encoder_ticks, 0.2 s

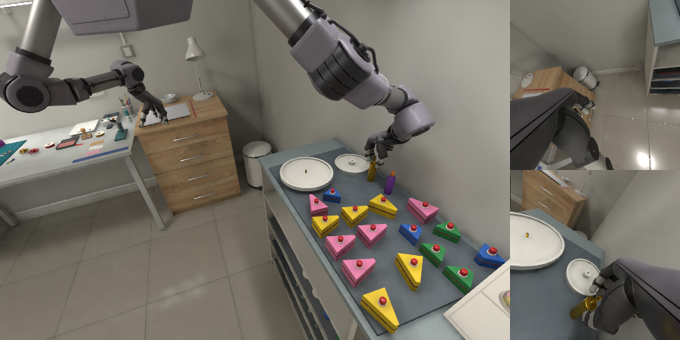R joints -4 44 60 91 -52 -80, 338 -551 94, 0 1 -100, 81 58 1, 32, tips 15 23 124, 23 70 125, 5 70 125, -11 40 66, -27 38 60. L joints -46 13 135 6 -72 6, 167 305 213, -33 4 -94, -94 5 34, 96, tips 15 12 123, 26 -105 124, 5 -106 125, -16 -106 122, -40 -102 103. Torso joints 718. Base. Camera -447 -565 604, 68 44 -58, 47 -88 -11
2000,2553,2733,3087,1461,1135,32,15,23,124,23,70,125,5,70,125,-11,40,66,-27,38,60,1526,2191,3588,2112,1233,2113,96,15,12,123,26,-105,124,5,-106,125,-16,-106,122,-40,-102,103,718,0,0,2048

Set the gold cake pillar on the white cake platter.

2023,2536,2695,3079,1457,1108,32,15,23,124,23,70,126,5,71,125,-11,40,66,-27,38,60,1526,2191,3588,2113,1233,2113,96,15,12,123,26,-105,124,5,-106,125,-16,-106,122,-40,-102,103,718,0,0,2048
